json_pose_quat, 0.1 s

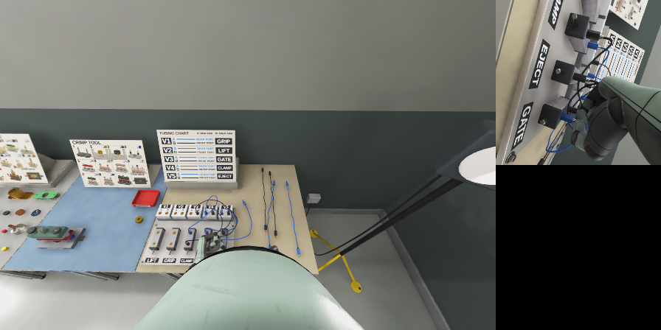R 361 117 79, 51 -75 -41, 83 56 1, 0, tips 20 46 129, 25 63 131, 8 53 83, -13 50 73. Base. Head 0 49. Camera 108 0 902, 66 0 -75, 0 -100 0
{"arm": {"position": [0.361, 0.117, 0.079], "rotation": [0.480, 0.395, 0.741, -0.252], "gripper": 0.000, "thumb": [0.020, 0.046, 0.129], "index": [0.025, 0.063, 0.131], "middle": [0.008, 0.053, 0.083], "ring": [-0.013, 0.050, 0.073]}, "base": [0.000, 0.000, 0.000], "head": [0.001, 0.851]}

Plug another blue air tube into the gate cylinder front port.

{"arm": {"rotation": [0.482, 0.393, 0.741, -0.255], "thumb": [0.024, 0.059, 0.123], "index": [0.027, 0.052, 0.124], "middle": [0.008, 0.053, 0.082], "ring": [-0.013, 0.049, 0.072]}}
